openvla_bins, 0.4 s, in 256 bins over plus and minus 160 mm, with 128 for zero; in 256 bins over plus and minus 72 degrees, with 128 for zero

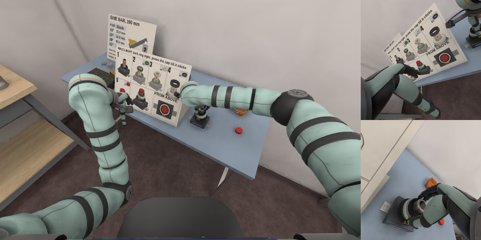R 101 -44 686, 1 61 79, 73 -55 42, 49, tips 13 8 105, 18 71 106, 4 70 105. L -194 -28 524, 0 61 79, 0 79 -61, 81, tips 13 10 103, 18 -89 104, 3 -90 105. Base. Head 0 50. Camera 1463, 0 -61 -79

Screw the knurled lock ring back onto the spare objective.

128 128 128 128 91 81 157 128 128 128 128 128 128 128 128 128 128 128 128 128 128 128 255 128 128 128 128 128 128 128 128 128 128 128 128 128 128
